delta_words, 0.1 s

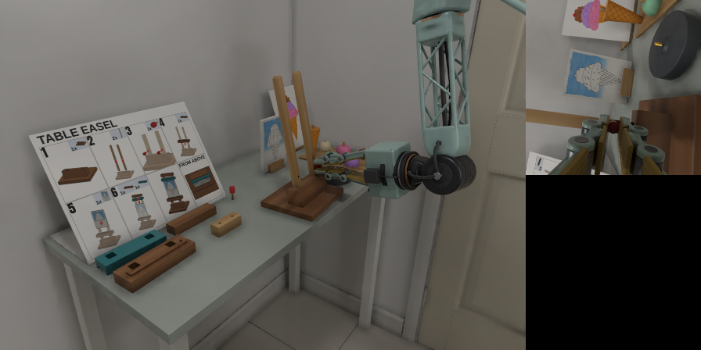R 163 385 979, -66 22 72, 18 97 -13, 14. Camera 486, -1 39 92, 100 2 0

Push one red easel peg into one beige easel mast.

R left 1 down 1 away 1 close 14
